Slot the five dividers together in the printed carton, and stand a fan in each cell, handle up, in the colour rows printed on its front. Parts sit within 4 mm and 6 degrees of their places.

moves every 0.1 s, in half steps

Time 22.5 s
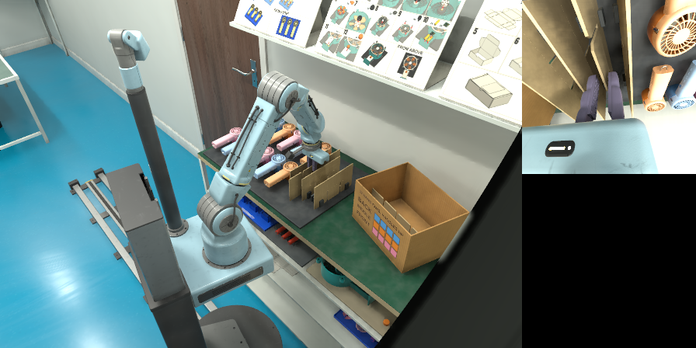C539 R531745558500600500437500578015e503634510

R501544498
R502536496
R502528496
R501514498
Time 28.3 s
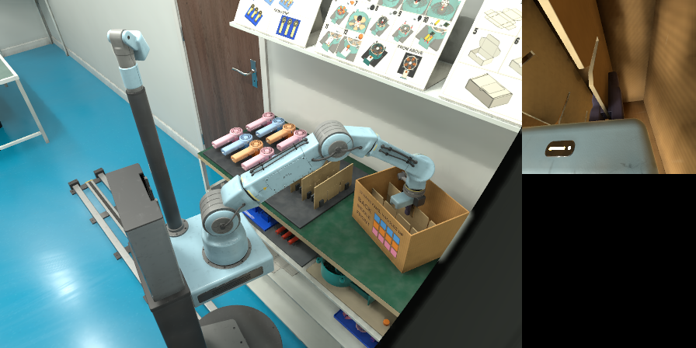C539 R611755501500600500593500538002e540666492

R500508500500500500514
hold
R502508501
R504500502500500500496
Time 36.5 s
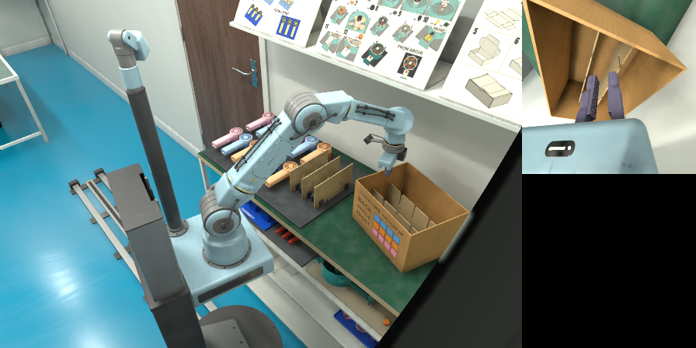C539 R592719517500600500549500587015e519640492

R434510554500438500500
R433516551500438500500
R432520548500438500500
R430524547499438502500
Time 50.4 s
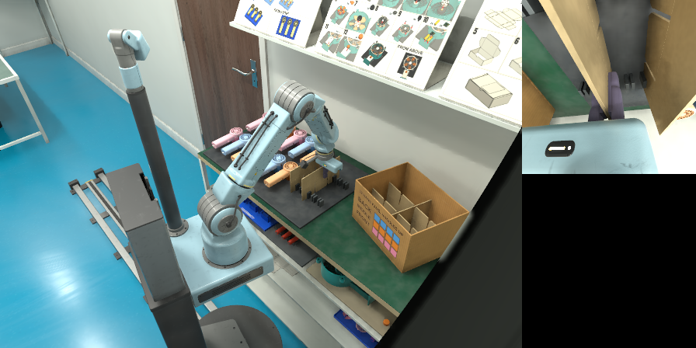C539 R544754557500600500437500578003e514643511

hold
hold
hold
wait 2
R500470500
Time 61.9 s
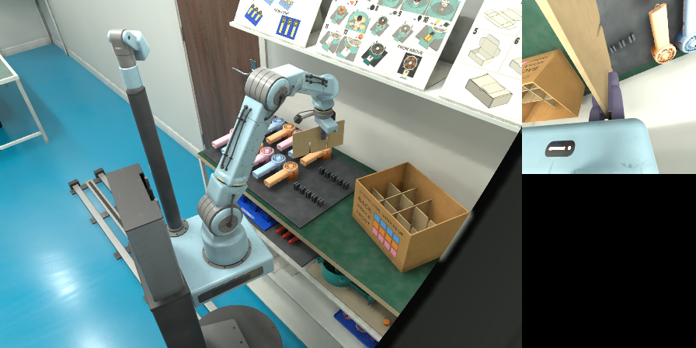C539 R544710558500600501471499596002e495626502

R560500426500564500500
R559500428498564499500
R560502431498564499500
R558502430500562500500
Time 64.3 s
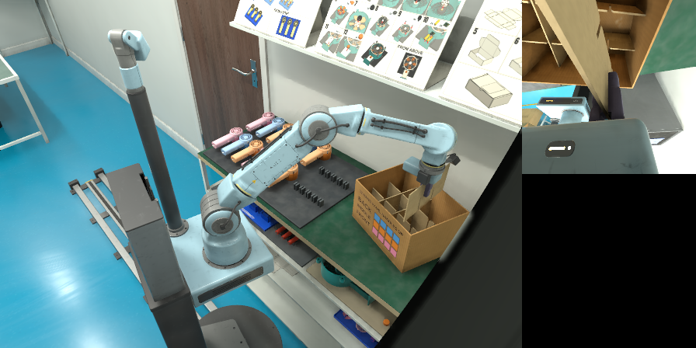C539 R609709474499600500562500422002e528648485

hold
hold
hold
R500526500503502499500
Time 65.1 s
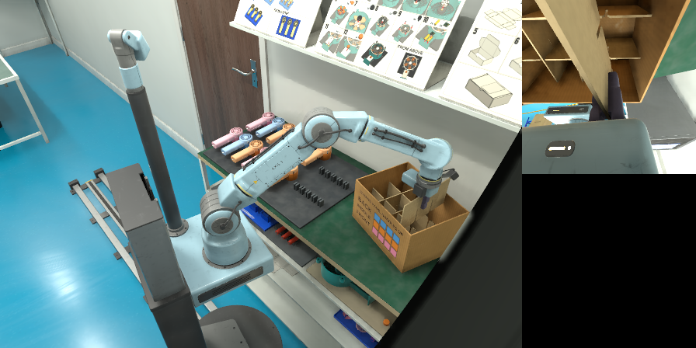C539 R608723474500600500553501415002e530650486

R499558502500518500500
R499556502500514500500
R499556502500512500500
R499560502500514500500
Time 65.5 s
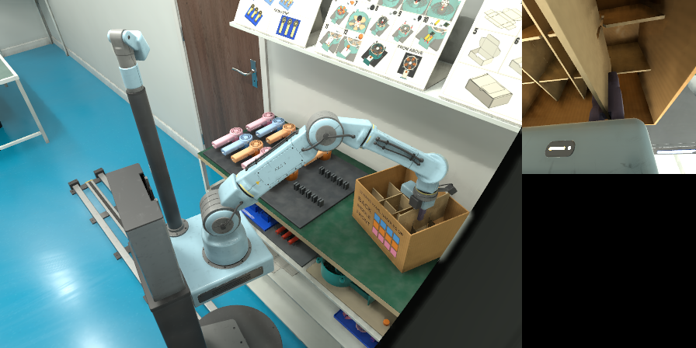C539 R608736475499600500543501410002e533655488

R498560504500516500500
R499558502500510500500
R502556501
R502552501
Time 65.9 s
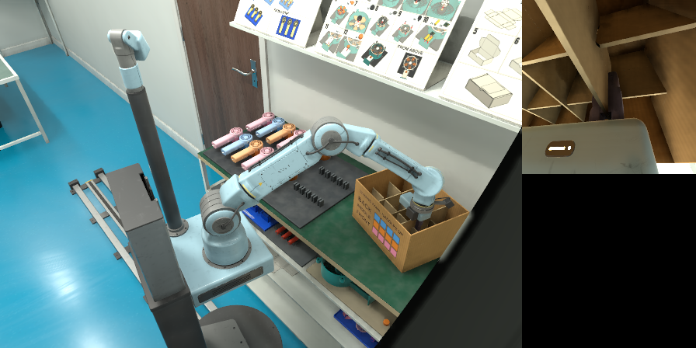C539 R608749475499600500538501407002e537660489

R502548501
R501538498
R498526499
R498514499
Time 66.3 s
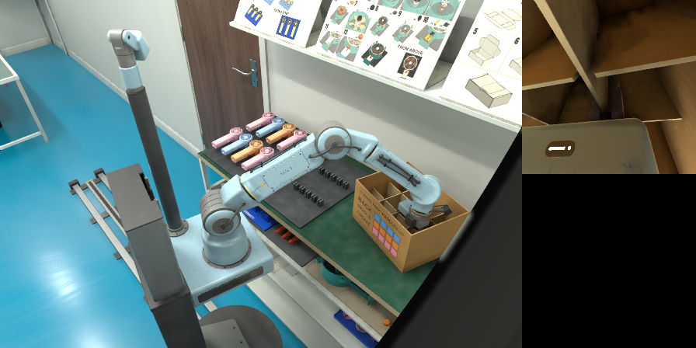C539 R608755475500600500538500408002e539664490

hold
hold
R500508500500502500514
R499508502500502500509
hold
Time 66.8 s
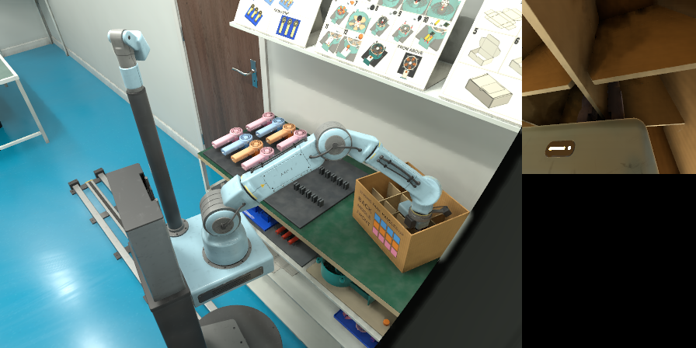C539 R608757475499600500537501407015e539665490

R500500500
hold
hold
R502488496500500500528
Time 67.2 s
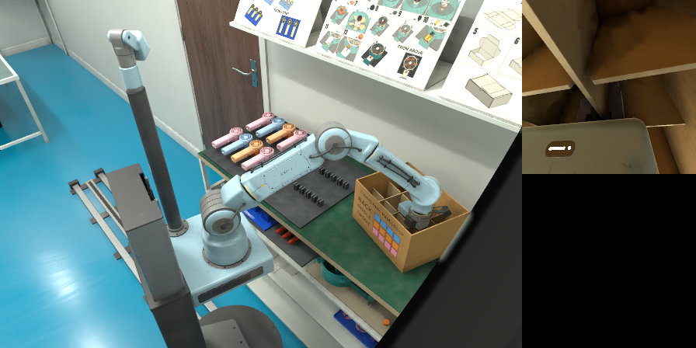C539 R608756475499600500537501407015e539665490

R505476494
R504460495
R501446498
R498436499
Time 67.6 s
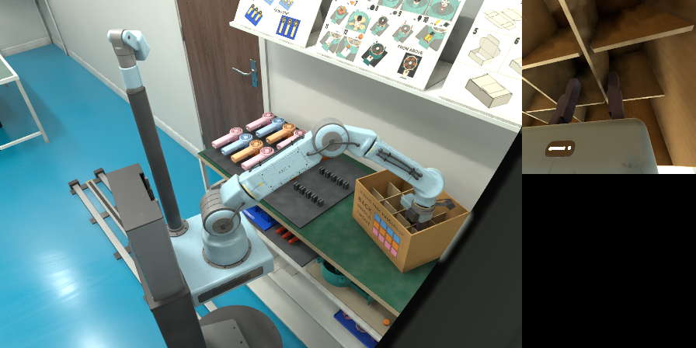C539 R609746474500600500537500407043e537661489

R498432499e480468491
R500416500
R497400501500496500500
R478398514500482500500
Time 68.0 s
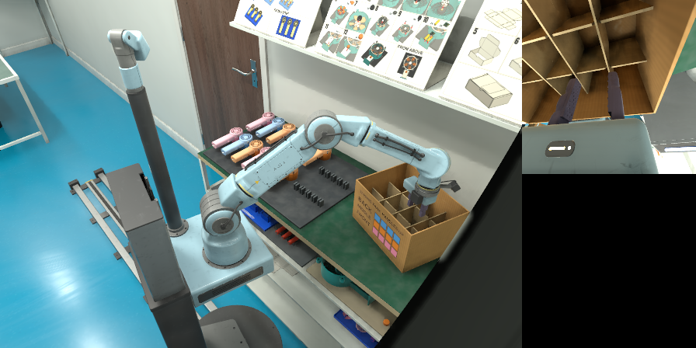C539 R609730474500600500539500408043e532653488

R454406530497468501500
R433422542497452503500
R420444551497440503500
R414456553497436503500
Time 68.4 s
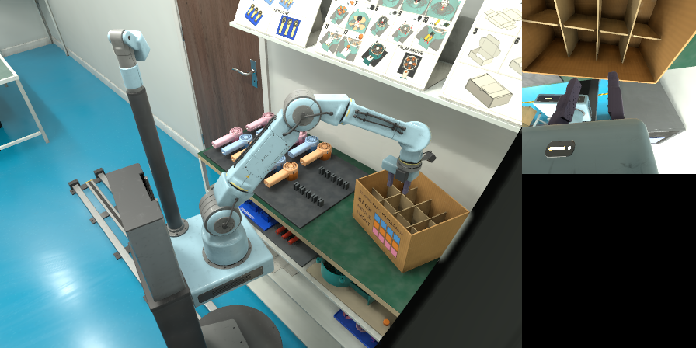C539 R593711484499600498572499430043e517638490

R415458556497436503500
R416462554496436505500
R413464553494436504500
R412462554495434502500
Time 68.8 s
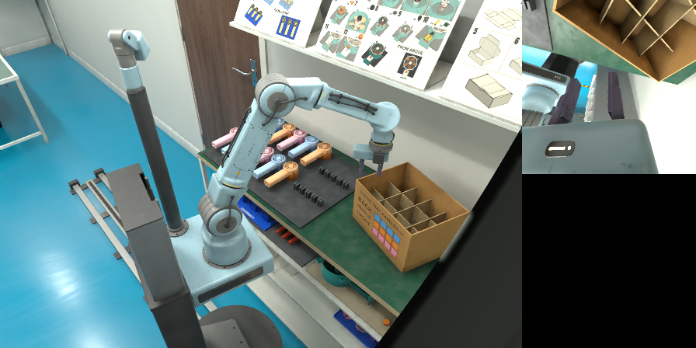C539 R574702495500600494596498472043e500626491

R414462555495434502500
R416466554493436501500
R418470555491436500500
R418474555491436500500
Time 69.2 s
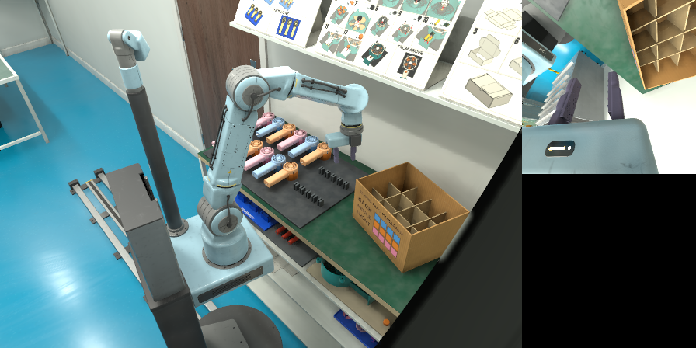C539 R555695507504599489598498522043e482618489

R418476555492436499500
R418478555493436497500
R418480555491436496500
R421484554492436494500
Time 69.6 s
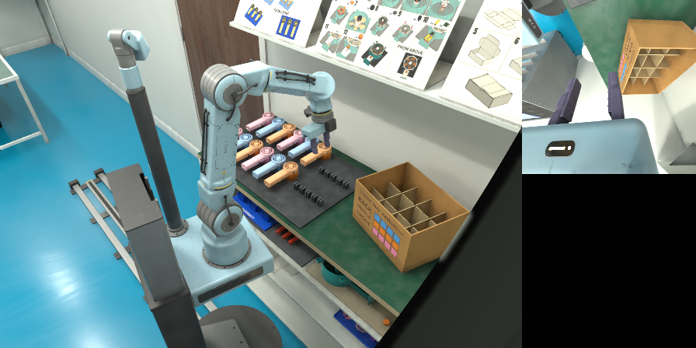C539 R537690520514598487575498566043e467614484

R421486552493438492500
R419486553495438491500
R422488555495438491500
R422492555496438489500
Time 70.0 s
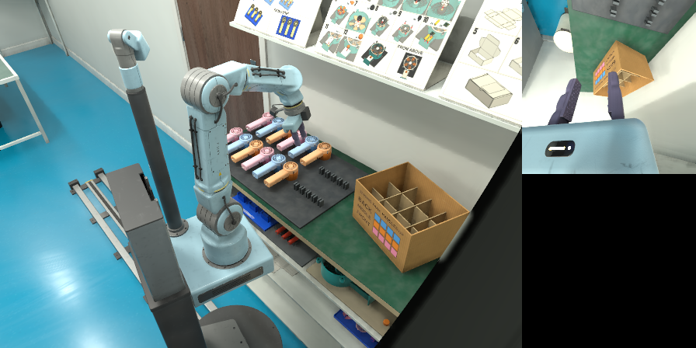C539 R520687532526596492536498593043e456613478

R422492557499438488500
R420492556499438488500
R420494556499438487500
R421496559501438487500
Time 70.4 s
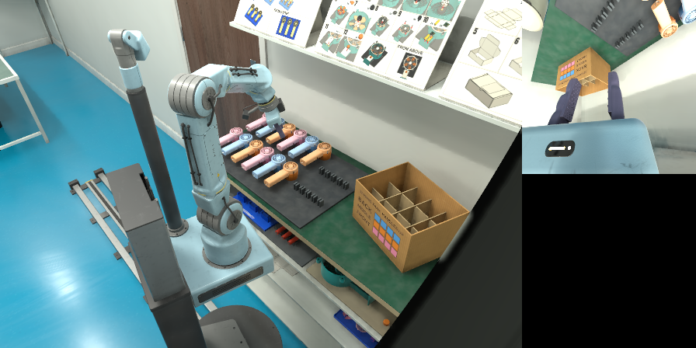C539 R504686543535593505494498600043e449613472

R423498559503438488500
R425500558503440488500
R428502553503444488500
R442502542502456490500
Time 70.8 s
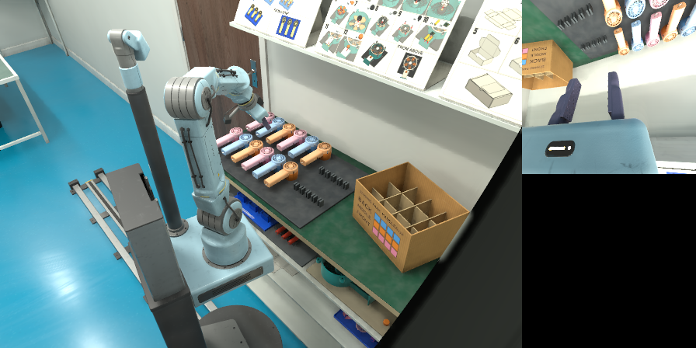C539 R486686557538589525446499584043e447613470

R456502529501468492500
R476500515502482496500
hold
hold
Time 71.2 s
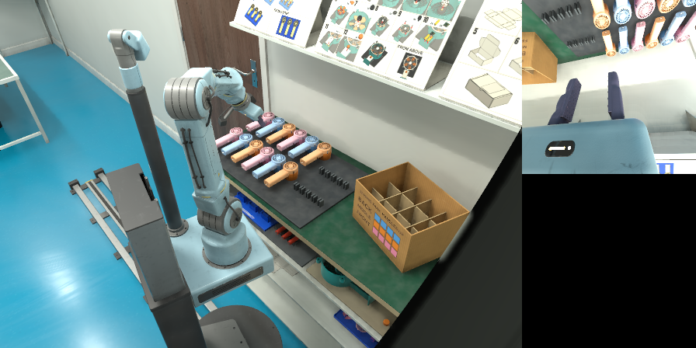C539 R481686559537588530437500578043e446613469

hold
hold
R500504500
R500514500e499514502
R500524500e497526501
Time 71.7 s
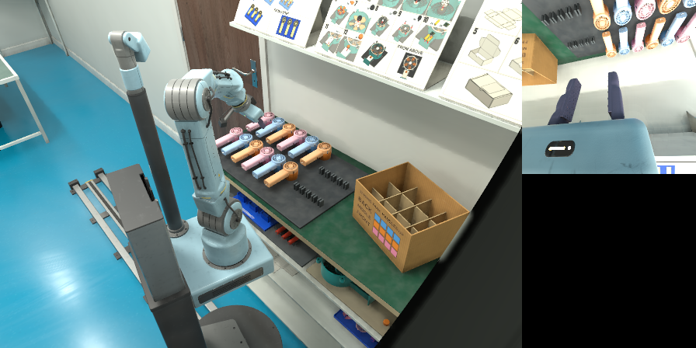C539 R481688559537588529437500578043e446614470

R500530500e498534499
R500538500e500538500
R500548500e501542503
R500550500e503542503
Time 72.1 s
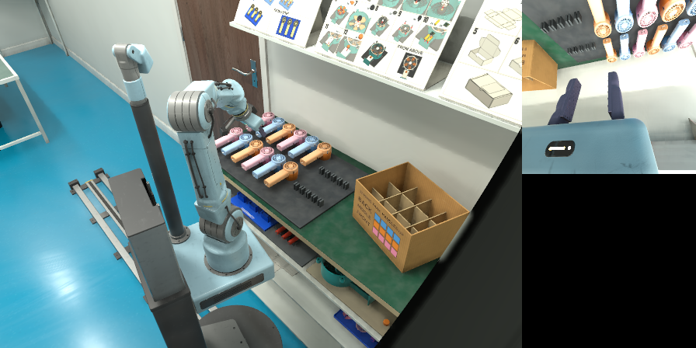C539 R481698559537588529437500578043e446622470

R500548500e501540503
R500542500e499540502
R500540500e500540500
R500538500e501540498
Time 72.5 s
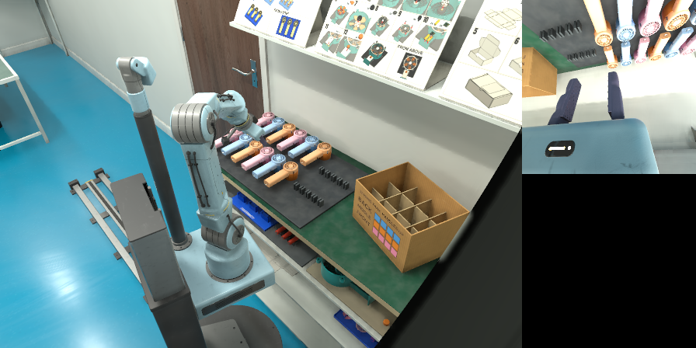C539 R481707559537588530437500578043e446631470

R500540500e500540500
R500538500e500540500
R500540500e500540500
R500538500e500540500
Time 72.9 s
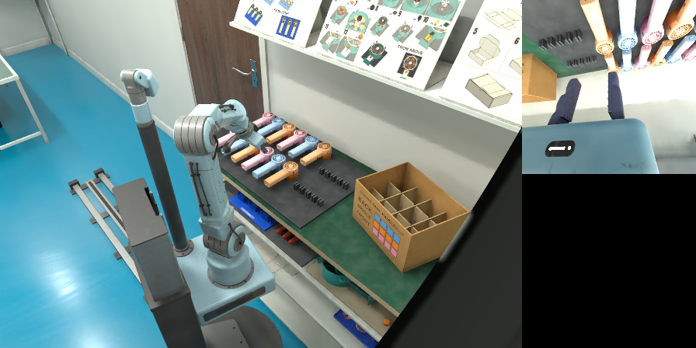C539 R481716559537588530437500578043e446640470

R500542500e500540500
R500540500e500540500
R500540500e500540500
R500538500e500540500
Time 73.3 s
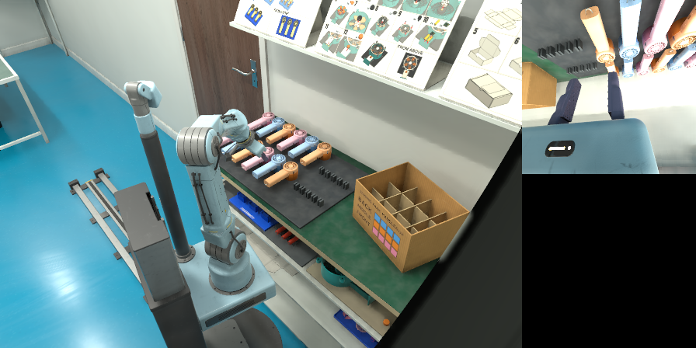C539 R481725559537588530437500578043e446649470

R500540500e500540500
R500540500e500540500
R500540500e500540500
R500538500e500540500
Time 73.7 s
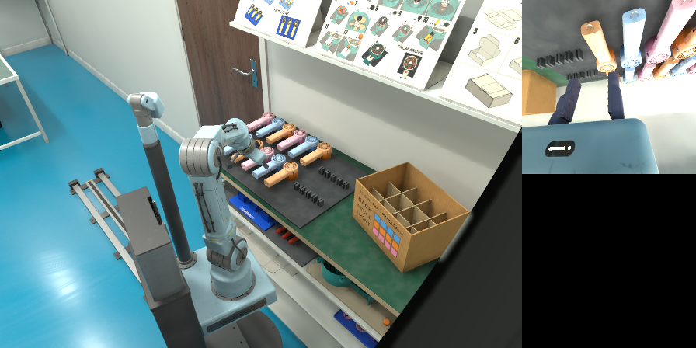C539 R481734559537588530437500578043e446658470

R500538500e500540500
R500538500e500540500
R500540500e500540500
R500540500e500540500
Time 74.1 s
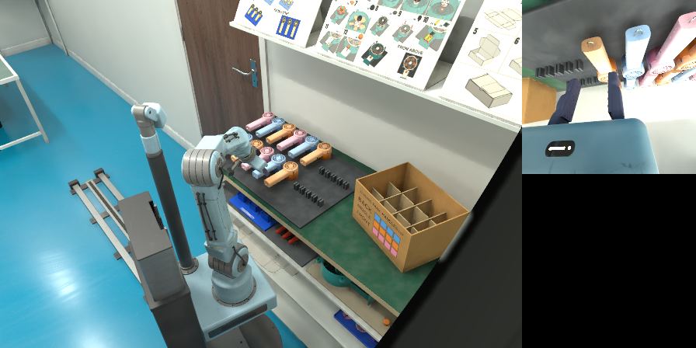C539 R481743559537588530437500578043e446667470

R500538500e500540500
R500532500e499540497
R500522500e498536495
R500512500e499520497
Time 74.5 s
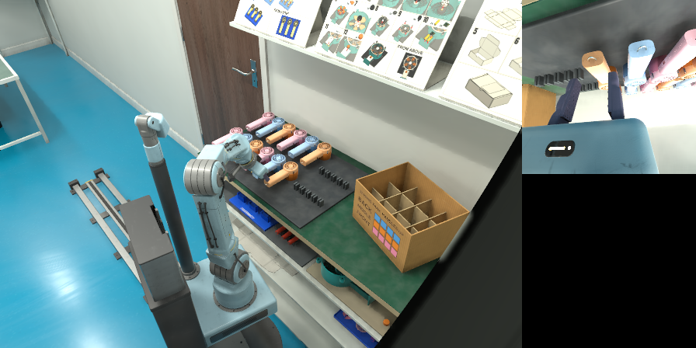C539 R481748559537588530437500578043e446675470

hold
hold
R504514502510500487509
R509526504520500476500
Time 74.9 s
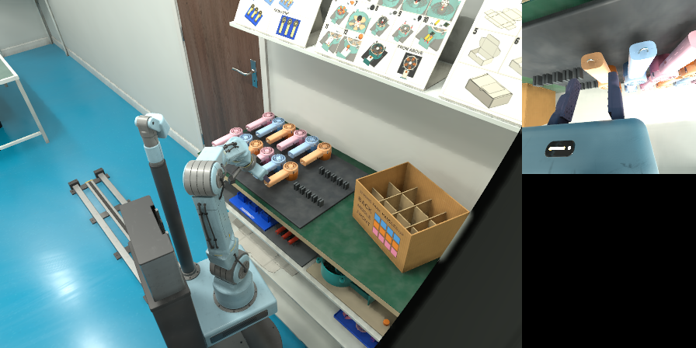C539 R482751560543584534437500578047e446676469

R507526503520500474500
R505524502520500476500
R504522502519500478500
R505522502515500481500e486502516
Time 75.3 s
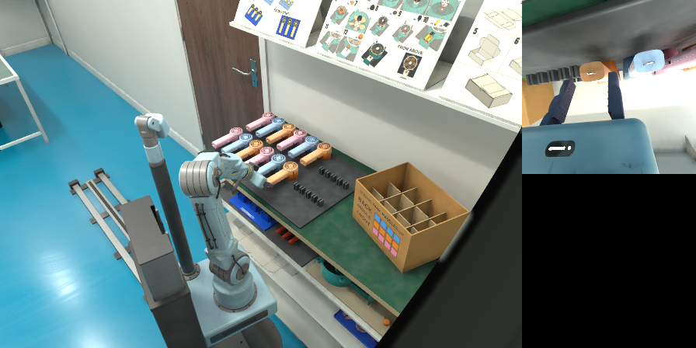C539 R484756560556570545437500578052e443676470

R507522503515500481500
R511520505513500486500
R515518507
R513512506
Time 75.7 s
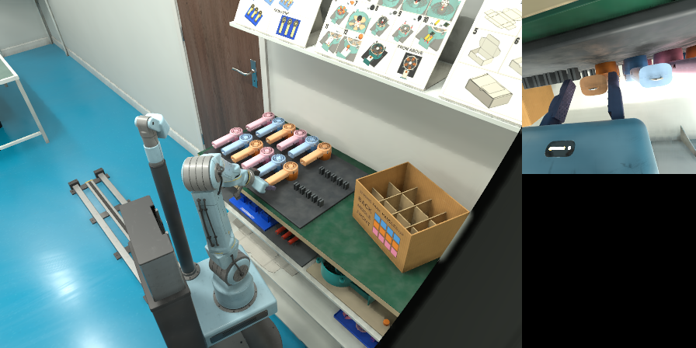C539 R486760562561562550437500578052e444676474

hold
hold
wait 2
R500502500
hold
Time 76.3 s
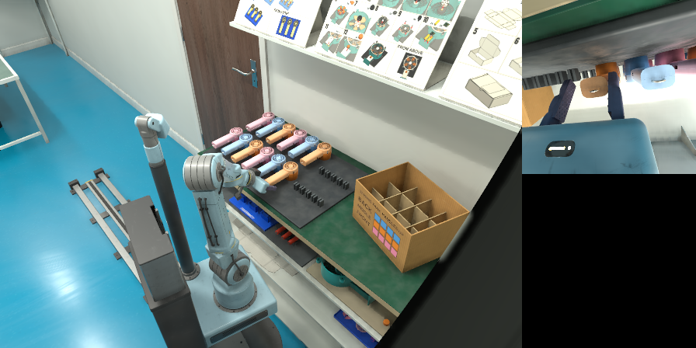C539 R487760562561562550437500578052e445676475

hold
R501500498500500500460
R501500498500500500460
R500500500500500500460
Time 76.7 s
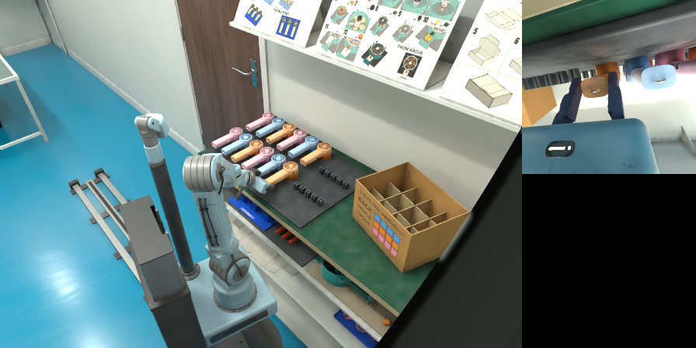C539 R487760561561562550437500578039e444676475

R500500500500500500461
hold
hold
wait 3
R500484500496500505500
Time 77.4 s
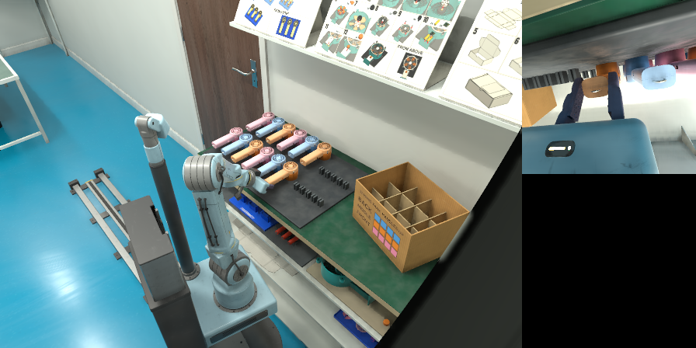C539 R487760561561562550437500578035e444676475

R502468501491502511500
R502460501490500513500
R503462503489500515500
R504458502486500516500
